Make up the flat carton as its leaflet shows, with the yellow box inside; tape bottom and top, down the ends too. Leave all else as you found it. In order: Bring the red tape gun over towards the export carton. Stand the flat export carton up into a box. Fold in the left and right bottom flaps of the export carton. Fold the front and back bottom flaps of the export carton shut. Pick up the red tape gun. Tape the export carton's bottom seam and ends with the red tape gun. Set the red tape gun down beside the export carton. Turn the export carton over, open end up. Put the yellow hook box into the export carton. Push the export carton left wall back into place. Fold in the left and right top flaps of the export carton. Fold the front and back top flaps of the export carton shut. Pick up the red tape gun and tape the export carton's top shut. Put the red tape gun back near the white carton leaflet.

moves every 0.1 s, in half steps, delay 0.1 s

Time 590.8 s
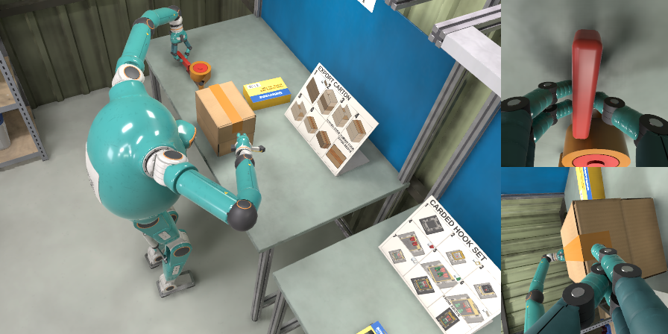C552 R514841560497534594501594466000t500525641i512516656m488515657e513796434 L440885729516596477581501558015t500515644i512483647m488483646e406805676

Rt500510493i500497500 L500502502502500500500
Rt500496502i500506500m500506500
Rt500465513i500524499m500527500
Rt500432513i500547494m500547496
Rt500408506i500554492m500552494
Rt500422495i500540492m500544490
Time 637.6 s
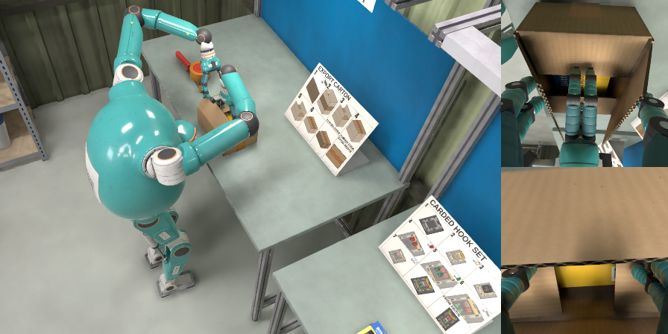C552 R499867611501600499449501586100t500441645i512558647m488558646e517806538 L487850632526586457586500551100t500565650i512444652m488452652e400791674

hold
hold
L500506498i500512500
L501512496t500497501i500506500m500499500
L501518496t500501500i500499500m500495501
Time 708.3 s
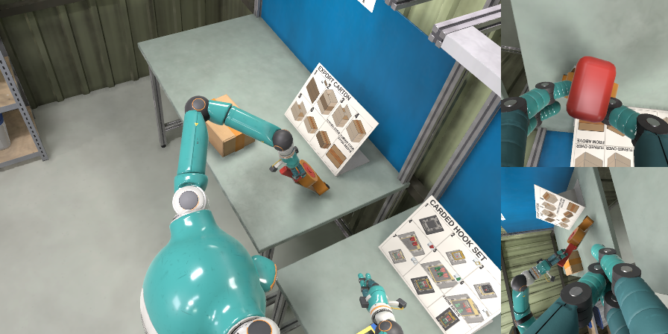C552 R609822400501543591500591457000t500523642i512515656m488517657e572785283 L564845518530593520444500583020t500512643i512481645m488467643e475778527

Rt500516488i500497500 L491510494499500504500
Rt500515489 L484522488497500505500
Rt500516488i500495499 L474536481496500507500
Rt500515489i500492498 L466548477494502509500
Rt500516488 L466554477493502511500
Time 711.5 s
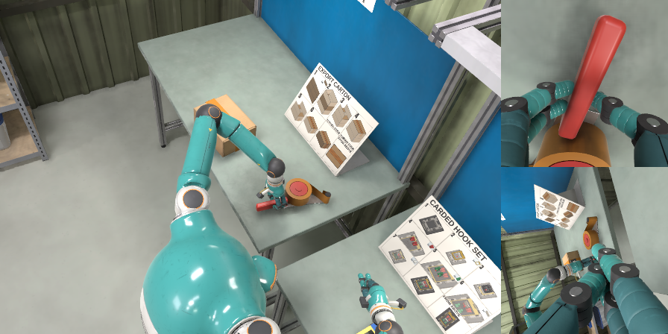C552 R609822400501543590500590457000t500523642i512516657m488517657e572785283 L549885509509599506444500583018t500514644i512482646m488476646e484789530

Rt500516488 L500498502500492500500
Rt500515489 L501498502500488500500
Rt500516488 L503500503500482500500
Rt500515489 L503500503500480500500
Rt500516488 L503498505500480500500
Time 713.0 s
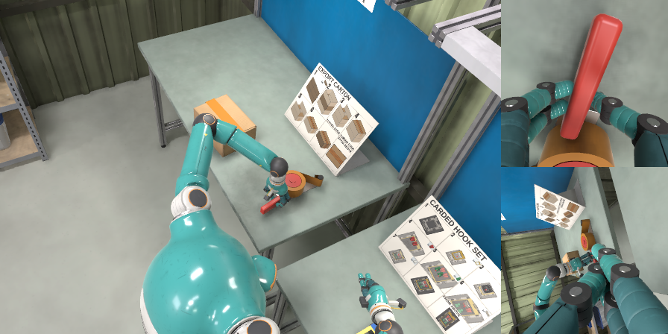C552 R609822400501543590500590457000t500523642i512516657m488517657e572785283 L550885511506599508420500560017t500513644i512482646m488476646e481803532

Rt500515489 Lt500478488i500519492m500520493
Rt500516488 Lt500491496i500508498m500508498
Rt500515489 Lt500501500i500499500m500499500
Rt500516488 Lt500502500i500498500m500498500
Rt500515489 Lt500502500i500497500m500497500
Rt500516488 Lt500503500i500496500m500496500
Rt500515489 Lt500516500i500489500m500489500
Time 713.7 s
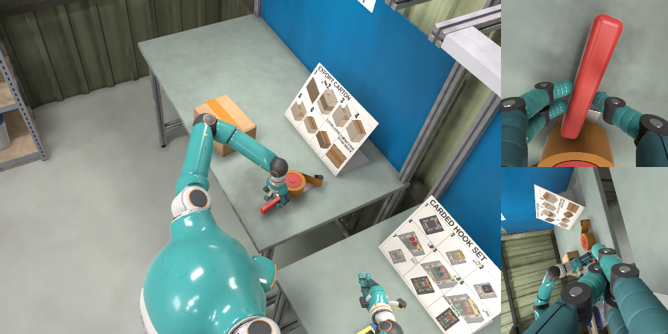C552 R609822400501543591500591457000t500523642i512516657m488517657e572785283 L551885511506599508420500560023t500516644i512480646m488474646e481803532

Rt500516488 Lt500523501i500481500m500482500
Rt500515489 Lt500528501i500475500m500476500
Rt500516488 Lt500525500i500476500m500477500
Rt500515489 Lt500517500i500484500m500486500
Rt500516488 Lm500496500
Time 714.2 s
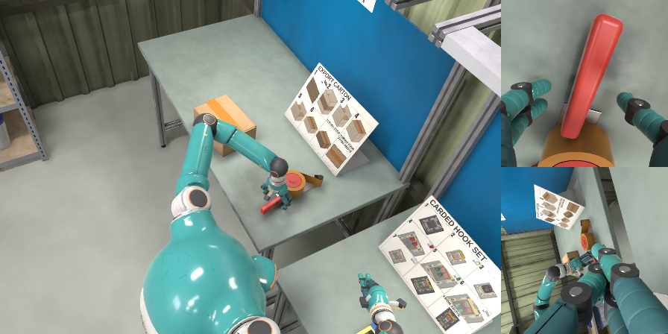C552 R609822400501543590500591457000t500523642i512516657m488517657e572785283 L551885511506599508420500560085t500550646i512451647m488446647e481803532

Rt500515489 Lm500501500
Rt500516488 Lm500502500
Rt500515489
Rt500516488
Rt500515489
Rt500516488
Rt500515489
Rt500516488 L500494500
Rt500515489 L500486500500502500500
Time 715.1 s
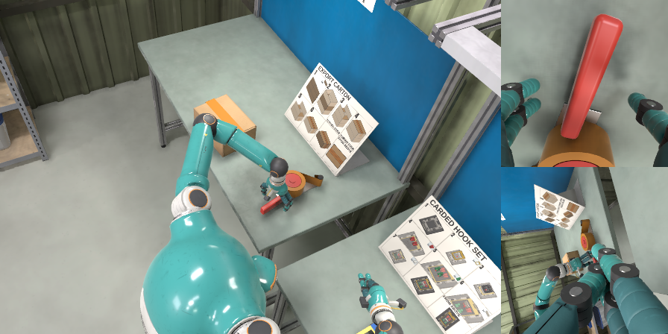C552 R609822400501543591500591457000t500523642i512516657m488517657e572785283 L551885511506599508420500560093t500555646i512446647m488445647e481803532

Rt500516488 L500466500500506500500
Rt500515489 L498448500500508500500
Rt500516488 L498438500500508500500
Rt500515489 L498434500500512500500
Rt500516488 L493428496500518500500
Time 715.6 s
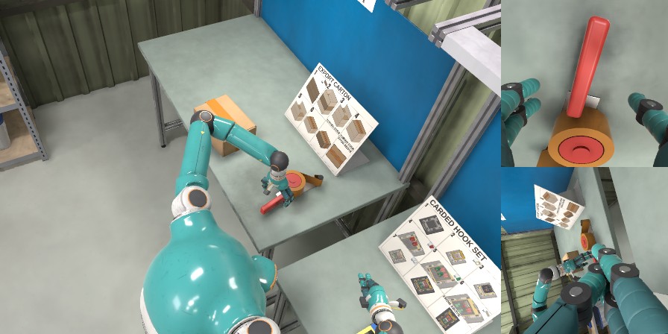C552 R609822400501542591500591458000t500523642i512516657m488517657e572785283 L550874511507599508423500564093t500555646i512446647m488445647e478799532

Rt500515489 L489420495500524500500
Rt500516488 L485418494500528502500
Rt500515489 L485420492500530502500
Rt500516488 L488430491500526500500
Rt500515489 L489444493500520500500
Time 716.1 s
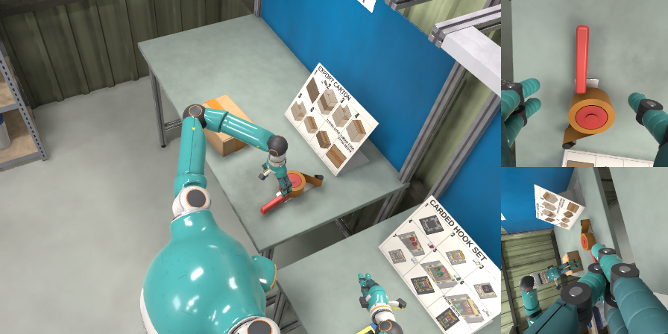C552 R609822400501542591500591458000t500523642i512516657m488517657e572785283 L547853509509599506440500580093t500555646i512446647m488445647e472790530

Rt500516488 L493468496500512500500
Rt500515489 L498490500
Rt500516488
Rt500515489
Rt500516488 L500500500
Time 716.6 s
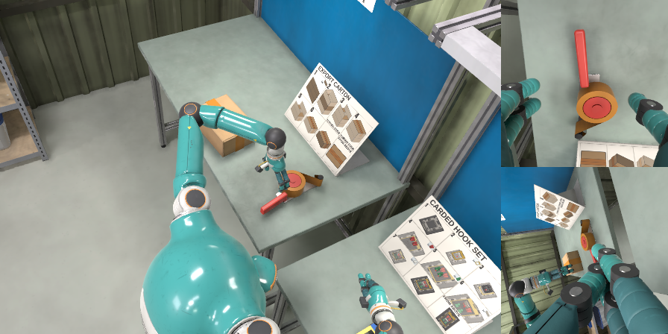C552 R609822400501543590500590457000t500523642i512516657m488517657e572785283 L546845508509599505448500586093t500555646i512446647m488445647e470788530

Rt500515489
Rt500516488
Rt500515489
Rt500516488
Rt500515489
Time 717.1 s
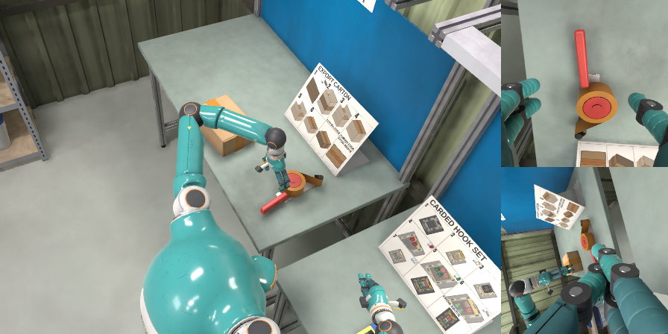C552 R609822400501543591500591457000t500523642i512516657m488517657e572785283 L546845508509599505448500585093t500555646i512446647m488445647e470788530

Rt500516488
Rt500515489
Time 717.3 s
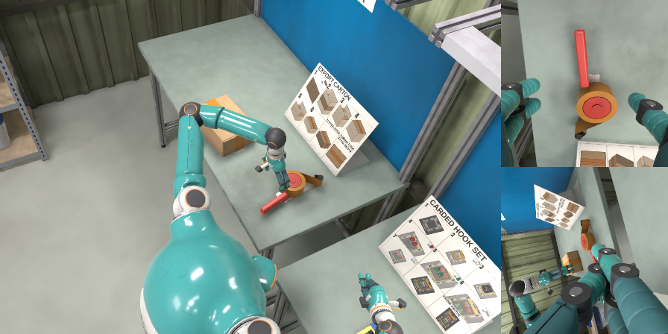C552 R609822400501543591500591457000t500523642i512516657m488517657e572785283 L546845508509599505448500585093t500555646i512446647m488445647e470788530

Rt500516488
Rt500515489
Rt500516488
Rt500515489
Rt500516488
Rt500515489
Rt500516488
Rt500515489
Rt500516488
Rt500515489
Rt500516488
Rt500515489
Rt500516488
Rt500515489
Rt500516488
Rt500515489
Rt500516488
Rt500515489
Rt500516488
Rt500515489
Rt500516488
Rt500515489
Rt500516488
Rt500515489
Rt500516488
Rt500515489
Rt500516488
Rt500515489
Rt500516488
Rt500515489
Rt500516488
Rt500515489
Rt500516488
Rt500515489
Rt500516488
Rt500515489
Rt500516488
Rt500515489
Rt500516488
Rt500515489
Rt500516488
Rt500515489
Rt500516488
Rt500515489
Rt500516488
Rt500515489
Rt500516488
Rt500515489
Rt500516488
Rt500515489
Rt500516488
Rt500515489
Rt500516488
Rt500515489
Rt500516488
Rt500515489
Rt500516488
Rt500515489
Rt500516488
Rt500515489
Rt500516488
Rt500515489
Rt500516488
Rt500515489
Rt500516488
Rt500515489
Rt500516488
Rt500515489
Rt500516488
Rt500515489
Rt500516488
Rt500515489
Rt500516488
Rt500515489
Rt500516488
Rt500515489
Rt500516488
Rt500515489
Rt500516488
Rt500515489
Rt500516488
Rt500515489
Rt500516488
Rt500515489
Rt500516488
Rt500515489
Rt500516488
Rt500515489
Rt500516488
Rt500515489
Rt500516488
Rt500515489
Rt500516488
Rt500515489
Rt500516488
Rt500515489
Rt500516488
Rt500515489
Rt500516488
Rt500515489
Rt500516488
Rt500515489
Rt500516488
Rt500515489
Rt500516488
Rt500515489
Rt500516488
Rt500515489
Rt500516488
Rt500515489
Rt500516488
Rt500515489
Rt500516488
Rt500515489
Rt500516488
Rt500515489
Rt500516488
Rt500515489
Rt500516488
Rt500515489
Rt500516488
Rt500515489
Rt500516488
Rt500515489
Rt500516488
Rt500515489
Rt500516488
Rt500515489
Rt500516488
Rt500515489
Rt500516488
Rt500515489
Rt500516488
Rt500515489
Rt500516488
Rt500515489
Rt500516488
Rt500515489
Rt500516488
Rt500515489
Rt500516488
Rt500515489
done
